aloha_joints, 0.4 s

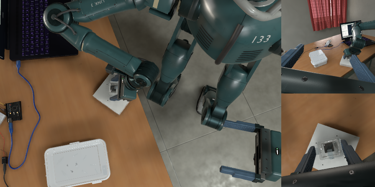R joints 69 55 -93 139 -128 114 151, 315 -276 805, 20 -49 -85, -93 -37 0, 60. L joints 27 29 -1 128 99 -70 137, 390 88 1075, 21 -97 -7, -93 -18 -32, 110. Torso joints 306. Camera 526 -80 1757, -24 -11 -97, -42 91 0
[0.466, 0.505, -0.024, 2.240, 1.731, -1.215, 2.399, 1.00, 1.208, 0.956, -1.628, 2.428, -2.239, 1.996, 2.635, 0.54, 0.306]

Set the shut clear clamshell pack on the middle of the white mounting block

[0.466, 0.504, -0.024, 2.239, 1.731, -1.215, 2.398, 1.00, 1.194, 0.949, -1.635, 2.417, -2.256, 1.986, 2.635, 0.51, 0.306]
